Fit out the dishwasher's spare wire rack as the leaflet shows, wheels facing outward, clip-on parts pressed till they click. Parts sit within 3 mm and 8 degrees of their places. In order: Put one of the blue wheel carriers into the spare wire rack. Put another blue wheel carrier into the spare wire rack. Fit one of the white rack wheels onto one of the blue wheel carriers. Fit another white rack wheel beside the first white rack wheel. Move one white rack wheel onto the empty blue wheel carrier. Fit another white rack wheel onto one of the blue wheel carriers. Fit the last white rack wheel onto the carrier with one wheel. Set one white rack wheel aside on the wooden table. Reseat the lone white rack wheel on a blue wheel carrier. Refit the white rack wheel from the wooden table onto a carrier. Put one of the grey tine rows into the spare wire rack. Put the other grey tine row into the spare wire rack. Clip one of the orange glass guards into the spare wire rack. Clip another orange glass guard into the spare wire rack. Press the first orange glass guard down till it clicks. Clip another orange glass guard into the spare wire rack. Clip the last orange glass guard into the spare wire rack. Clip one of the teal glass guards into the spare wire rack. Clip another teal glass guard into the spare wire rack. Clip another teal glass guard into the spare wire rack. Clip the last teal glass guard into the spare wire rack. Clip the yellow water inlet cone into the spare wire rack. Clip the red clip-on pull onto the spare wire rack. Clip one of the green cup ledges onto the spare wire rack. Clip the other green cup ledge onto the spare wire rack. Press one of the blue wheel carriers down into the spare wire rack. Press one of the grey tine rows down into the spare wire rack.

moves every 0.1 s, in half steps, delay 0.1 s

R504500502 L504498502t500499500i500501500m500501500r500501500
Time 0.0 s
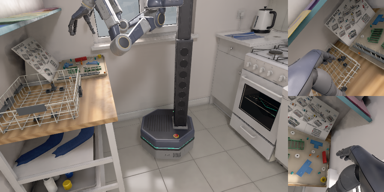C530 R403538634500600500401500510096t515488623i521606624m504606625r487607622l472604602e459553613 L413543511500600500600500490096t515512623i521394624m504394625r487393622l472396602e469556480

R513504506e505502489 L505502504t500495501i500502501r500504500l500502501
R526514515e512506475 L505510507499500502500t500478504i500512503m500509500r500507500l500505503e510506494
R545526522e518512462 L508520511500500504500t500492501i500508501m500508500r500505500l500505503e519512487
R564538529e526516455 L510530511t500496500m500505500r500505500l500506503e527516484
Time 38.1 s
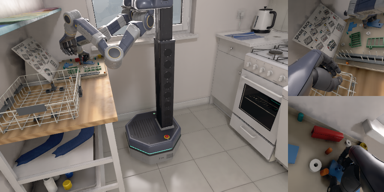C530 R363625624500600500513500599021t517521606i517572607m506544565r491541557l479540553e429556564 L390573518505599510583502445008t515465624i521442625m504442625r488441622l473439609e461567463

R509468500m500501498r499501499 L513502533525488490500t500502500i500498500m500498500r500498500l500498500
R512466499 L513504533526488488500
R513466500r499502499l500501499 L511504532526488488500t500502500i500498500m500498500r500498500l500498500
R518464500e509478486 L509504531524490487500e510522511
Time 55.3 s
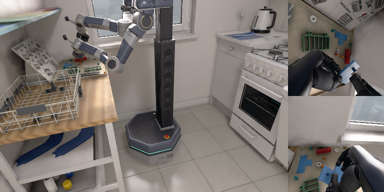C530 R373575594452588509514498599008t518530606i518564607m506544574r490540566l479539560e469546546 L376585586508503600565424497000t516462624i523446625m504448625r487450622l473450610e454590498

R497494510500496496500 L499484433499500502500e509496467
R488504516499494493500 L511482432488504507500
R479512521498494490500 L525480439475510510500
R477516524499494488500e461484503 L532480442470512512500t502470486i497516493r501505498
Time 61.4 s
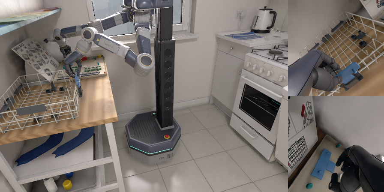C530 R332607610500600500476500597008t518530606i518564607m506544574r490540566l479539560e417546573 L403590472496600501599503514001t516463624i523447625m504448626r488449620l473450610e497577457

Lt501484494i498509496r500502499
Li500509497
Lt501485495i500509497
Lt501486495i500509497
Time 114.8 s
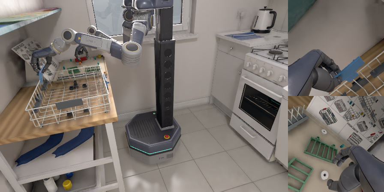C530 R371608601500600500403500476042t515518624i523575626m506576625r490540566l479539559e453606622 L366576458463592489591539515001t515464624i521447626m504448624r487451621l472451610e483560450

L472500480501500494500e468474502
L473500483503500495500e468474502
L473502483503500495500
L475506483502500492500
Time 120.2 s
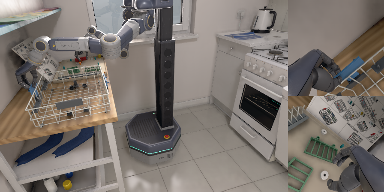C530 R371608601500600500403500476042t515518624i523575626m506576625r490540566l479539559e453606622 L352593450492600500598508516002t515464624i522447626m505448624r488450622l472451610e460551456

L501496498
Lt500486495r501504498
hold
hold
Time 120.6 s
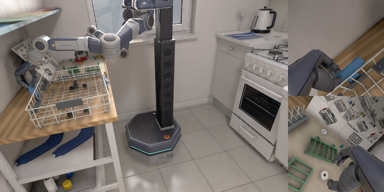C530 R371608601500600500403500476042t515518624i523575626m506576625r490540566l479539559e453606622 L352592449492600499598508516002t515464624i522447626m505448624r488450622l472451610e460551457

hold
hold
L502496501
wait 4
L501500503
L501504503
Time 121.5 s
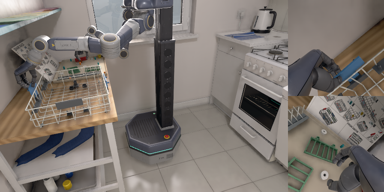C530 R371608601500600500403500476042t515518624i523575626m506576625r490540566l479539559e453606622 L352592449492600499598508516002t515464624i522447626m505448624r488451621l472451610e460551457

L501506503
L502506501
L504506502
L503506504
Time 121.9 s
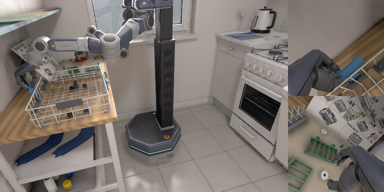C530 R371608601500600500403500476042t515518624i523575626m506576625r490540566l479539559e453606622 L352593449492600499598508516002t515464624i522447626m505448624r488451621l472451610e460552457

hold
hold
L503500504
L503496504
L501496503496500498500
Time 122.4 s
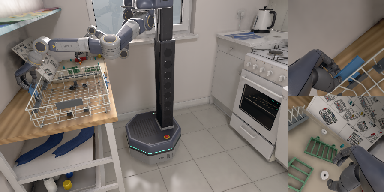C530 R371608601500600500403500476042t515518624i523575626m506576625r490540566l479539559e453606622 L352593449492600500598508516001t515464624i522447626m505448624r488451622l472451610e460552457

L501496503492500498500t500487496i498508497r500503498
hold
hold
L502498501498500499500
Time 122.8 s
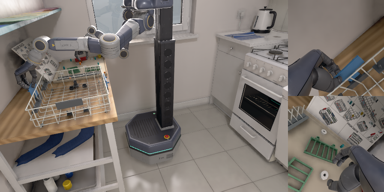C530 R371608601500600500403500476042t515518624i523575626m506576625r490540566l479539559e453606622 L352593449493600496598508516002t515464624i520447626m505448624r488451621l472451610e459551457

hold
hold
L504496502
L504494502
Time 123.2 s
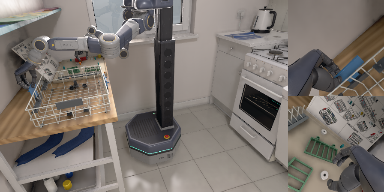C530 R371608601500600500403500476042t515518624i523575626m506576625r490540566l479539559e453606622 L352593449493600496598507516002t515464624i520446626m505448624r488451621l472451610e459551457

L501492503496502498500
L498494504492506498500
hold
Lt500486495i500509497r500501499
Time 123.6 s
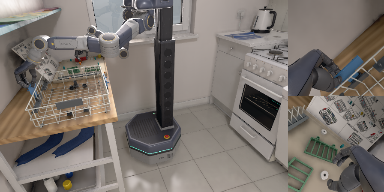C530 R371608601500600500403500476042t515518624i523575626m506576625r490540566l479539559e453606622 L352592449494600493599507513002t515464624i520446626m505448624r488451621l472451610e459550457

hold
hold
L500498504
L498498508
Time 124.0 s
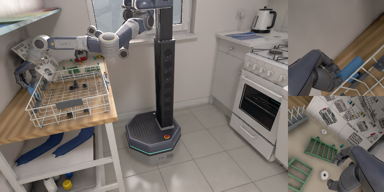C530 R371608601500600500403500476042t515518624i523575626m506576625r490540566l479539559e453606622 L352592449494600492599507513001t515463624i521446626m505448624r488451621l472451610e459550457

hold
hold
hold
L503496504
L505496504
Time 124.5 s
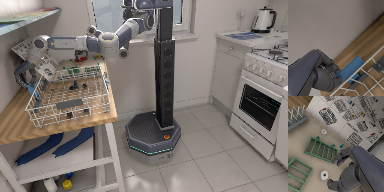C530 R371608601500600500403500476042t515518624i523575626m506576625r490540566l479539559e453606622 L351592450494600492599507513001t515463624i521446626m505448624r488451621l472451610e458550457

L505498504
L503502504
L501504503
L502504501r500501500
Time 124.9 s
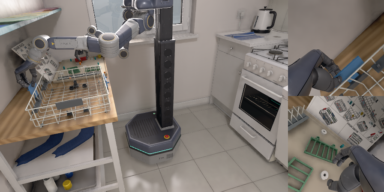C530 R371608601500600500403500476042t515518624i523575626m506576625r490540566l479539559e453606622 L351592451494600492599507513001t515463624i521446626m505448624r488451621l472451610e458550457

hold
L504500502
hold
hold
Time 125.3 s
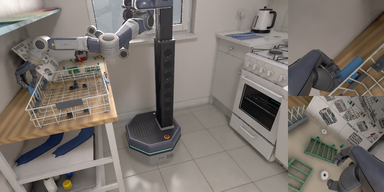C530 R371608601500600500403500476042t515518624i523575626m506576625r490540566l479539559e453606622 L351593450494600492599507513002t515463624i521446626m505448624r487450621l472451610e458551457

L502500501
L502502501
L504504502502500501500
L504504500504500502500
hold
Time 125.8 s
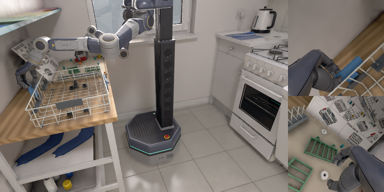C530 R371608601500600500403500476042t515518624i523575626m506576625r490540566l479539559e453606622 L351594450494600493599507513002t515463624i521446626m505448624r487450621l472451610e459551457

L504498502
hold
hold
L501502503
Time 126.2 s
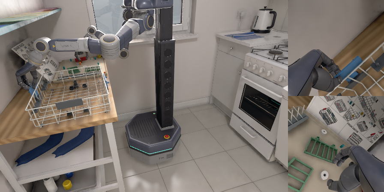C530 R371608601500600500403500476042t515518624i523575626m506576625r490540566l479539559e453606622 L352594450493600494599507513002t515463624i521446626m505448624r487450621l472451610e459552457

L501504503t500490497i500507498
Lt500497499i500503499m500501500r500501500
Lt500501500i500499500m500499500r500499500l500499500
L502498501t500502500i500498500m500498500r500497500l500497500
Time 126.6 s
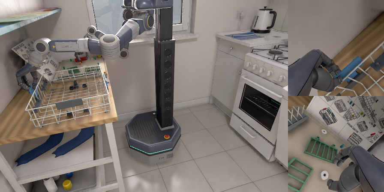C530 R371608601500600500403500476042t515518624i523575626m506576625r490540566l479539559e453606622 L352595450493600494599507513003t515464624i521446626m505448624r487450621l472451610e459552457

Lt500503500i500496500m500496500r500496500l500496500
Lt500504500i500496500m500495500r500495500l500495500
Lt500504500i500493499m500493500r500491500l500487500
Lt500501500m500495501r500491500
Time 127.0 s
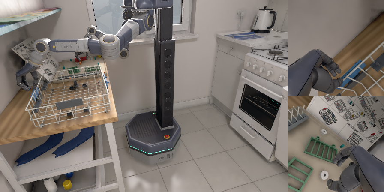C530 R371608601500600500403500476042t515518624i523575626m506576625r490540566l479539559e453606622 L352595450493600494599507513011t515468624i521442626m505443624r487445621l472446610e459552457

Lm499496501l500493500
Li500499500l501497500
hold
hold
hold
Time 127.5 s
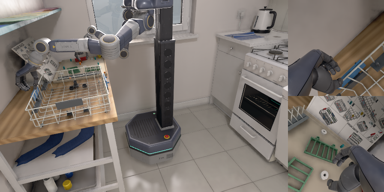C530 R371608601500600500403500476042t515518624i523575626m506576625r490540566l479539559e453606622 L352595450493600494599507513016t515469624i521437625m504438625r487437621l473435610e459552457

hold
L501492503
L502486501
L504480502
L505478504501498498500e496482498
L504484511504494497500
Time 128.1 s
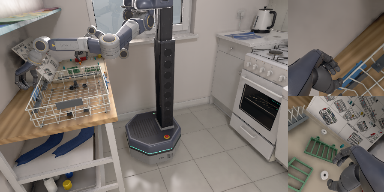C530 R371608601500600500403500476042t515518624i523575626m506576625r490540566l479539559e453606622 L352593450493600494599507513016t515469624i521437625m504438625r487437621l473435610e459551457

L506492516504488495500
L507500521505482494500
L507502521505482494500
L508504520504484495500
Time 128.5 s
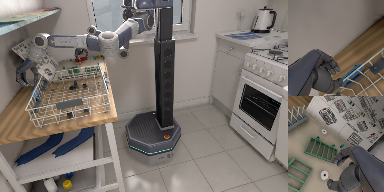C530 R371608601500600500403500476042t515518624i523575626m506576625r490540566l479539559e453606622 L352591453497600497598504522016t515469624i521437625m504438625r487437621l473435610e458549457

L506508514504488495500
L505512509
L502510505
L503506504
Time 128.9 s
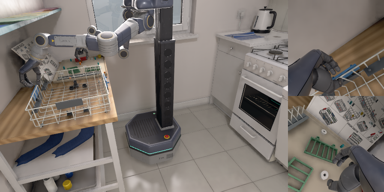C530 R371608601500600500403500476042t515518624i523575626m506576625r490540566l479539559e453606622 L354593456501600500595500530016t515469624i521437625m504438625r487437621l473435610e457549458

hold
L502498501
hold
hold
L502502501
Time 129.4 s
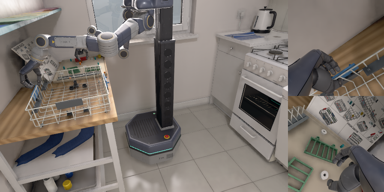C530 R371608601500600500403500476042t515518624i523575626m506576625r490540566l479539559e453606622 L354594456501600500595500530016t515469624i521437625m504438625r487437621l473435610e457550458

L502508501
L502510501
L504508502
L504506502
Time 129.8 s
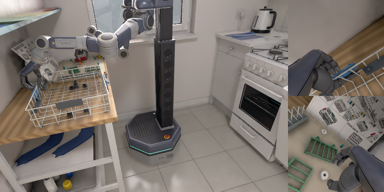C530 R371608601500600500403500476042t515518624i523575626m506576625r490540566l479539559e453606622 L353596456500600500595500530016t515469624i521437625m504438625r487437621l473435610e457550458

L502506501
hold
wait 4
L503500504
Lm501499501
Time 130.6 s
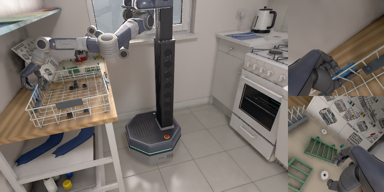C530 R371608601500600500403500476042t515518624i523575626m506576625r490540566l479539559e453606622 L353597456500600500595500530016t515469624i521437625m504438625r487437621l473435610e457551458

hold
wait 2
L502504501
L504506502
L504508502m499498501
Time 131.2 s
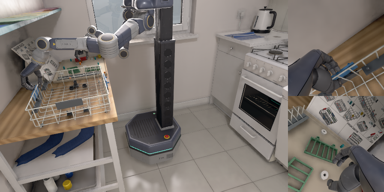C530 R371608601500600500403500476042t515518624i523575626m506576625r490540566l479539559e453606622 L353597456500600500595500530016t515469624i521437625m505439625r487437621l473435610e457551458

L504512502
L502514501
L502514501m500496502
L504514502
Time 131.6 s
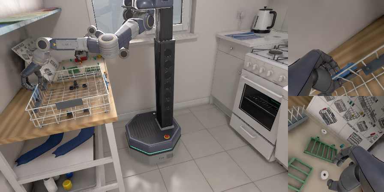C530 R371608601500600500403500476042t515518624i523575626m506576625r490540566l479539559e453606622 L353597457500600499595501530015t515469624i521438625m504440624r487437621l473435610e457552459

L504514502
Lm499495503
hold
L504512502t500502500i501497500m499492503r500498500l500498500
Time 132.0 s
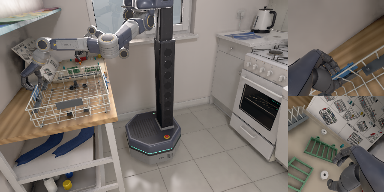C530 R371608601500600500403500476042t515518624i523575626m506576625r490540566l479539559e453606622 L353598457499600499595501530015t515469624i521438625m504439624r487437621l473435610e457552459

R500504500 L504496502m500491504
R500508500 L505476503t500504501i501495501m500488504r500496500l500496500e497482496
R502512501 L515456519t500503500i500497500m500490503e507476490
R504516502 L530446539t500504500i499497500m500498499r500496500l500496500e517478484
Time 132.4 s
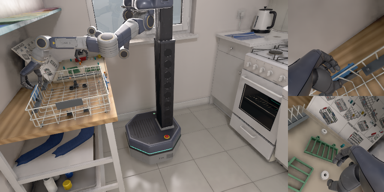C530 R371609601500600500403500476042t515518624i523575626m506576625r490540566l479539559e454606622 L354595457501600500595500530025t515471625i522434626m504429628r487434621l473432610e457550458

R504518502 L544454557m500503498
R503518504 L550470566500498500500t500503500i500497500m500502498r500497500l500497500
R502518501 L553476570i500498500
R502520501 L557482572500500500500t500503500i500497500m500498499r500497500l500498500
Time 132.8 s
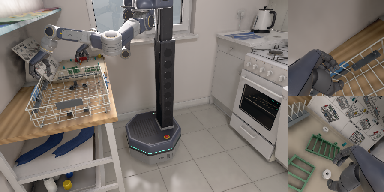C530 R371613601500600500403500476042t515518624i523575626m506576625r490540566l479539559e456607622 L363586469500600500595500531029t515475624i521431625m504430626r487430621l473428610e462548454

R502520501 L558486572e518498491
R504520502 L557490574t500503500i500498500m500498500r500498500l500497500e512496494
R502520501 L557492574e506498496
R501520503 L557494574t500503500i500498500m500498500r500498500l500497500e500502500
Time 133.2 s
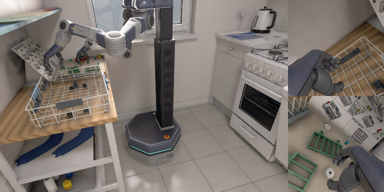C530 R371617601500600500403500476042t515518624i523575626m506576625r490540566l479539559e460607622 L375584485499600499595501531035t515478624i521428625m504428625r487428621l473426610e467548452

R501522503 L557494570e497502501
R502520501 L556492567t500502500i500498500m500498500r500498500e494500504
R502516501 L547494554e491498505
R502510501 L535496539
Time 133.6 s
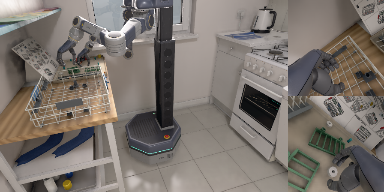C530 R371622601500600500403500476042t515518624i523575626m506576625r490540566l479539559e462608622 L387582500499600499595501531039t515480624i521426625m504426625r487426621l473424610e467548452

R501506503 L519498520
L507498508
hold
hold
hold
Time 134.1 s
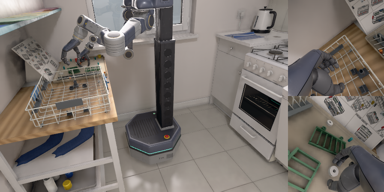C530 R371623601500600500403500476042t515518624i523575626m506576625r490540566l479539559e463608621 L391582503500600500595500531040t515480624i521426625m504426625r487425621l473424610e466548452

hold
R503498499
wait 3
R501500503t500501500i500498500m500499500
R500502504t501506499i500496499m500497499r500500499l500500499
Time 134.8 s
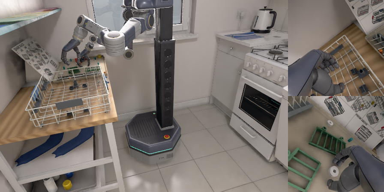C530 R371623601500600500403500476042t515518624i523575626m506576625r490540566l479539559e463608621 L391582503500600500595500531040t515480624i521426625m504426625r487425621l473424610e466548452

Rt500507500i501492500m500492500r501500500l500500501
Rt500511500i501488500m500488500l500500501
Rt500509500m500490500
Rt500505499i499497499m500498499r499500499l500500499
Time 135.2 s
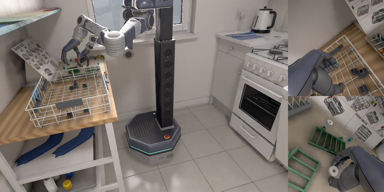C530 R371623602500600500403500476023t515527624i524565626m506566625r491540566l479539560e463608621 L391582503500600500595500531040t515480624i521426625m504426625r487425621l473424610e466548452

Rt501511497i499496498m500497498r499500497l500500497
Rt502516495i498493497m499494497l501500497
Rr500500497
Ri499492498m500492498r500500497l501501497
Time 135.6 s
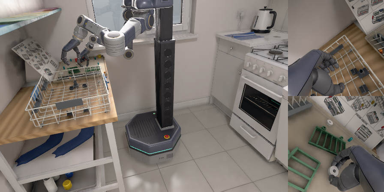C530 R371624602500600500403500476020t515530623i524565625m506565625r490540563l479539557e463608622 L391582503500600500595500531040t515480624i521426625m504426625r487425621l473424610e466548452

hold
Rr500500497l500500498
Rt501514496r500501497l500500498
hold
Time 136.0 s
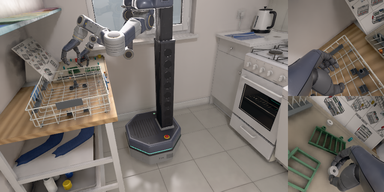C530 R371624602500600500403500476020t515529624i524565625m506565625r490540560l479540555e463608622 L391582503500600500595500531040t515480624i521426625m504426625r487425621l473424610e466548452

Rr500501497l500501498
hold
hold
R502492501r500501499l500501499
R502484501
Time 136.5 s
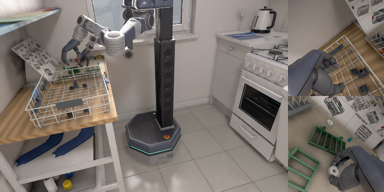C530 R371623602500600500403500476020t515529624i524564625m507565625r490541557l478541552e463608621 L391582503500600500595500531040t515480624i521426625m504426625r487425621l473424610e466548452

R501474503
R501466503
R502456501
R503450499
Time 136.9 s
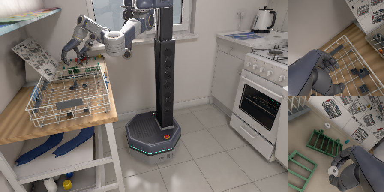C530 R371617602500600500403500476020t515529624i524564625m507565625r490542556l478542551e460607622 L391582503500600500595500531040t515480624i521426625m504426625r487425621l473424610e466548452

R503454499
R503464499
R502480501
hold
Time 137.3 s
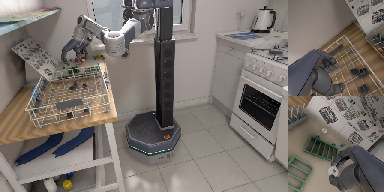C530 R371609601500600500403500476020t515529624i524564625m507565625r490542556l478542551e455606622 L391582503500600500595500531040t515480624i521426625m504426625r487425621l473424610e466548452

hold
hold
R507492495497500505500
R513482486496500513500
R521472479494498522500
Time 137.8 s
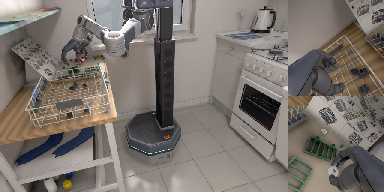C530 R371608601499600499403498476020t515529624i524564625m507565625r490542556l478542551e455606622 L391582503500600500595500531040t515480624i521426625m504426625r487425621l473424610e466548452

R526466473493498528500
R527462471492500530500
R528462469492500530500
R527462471492498530500
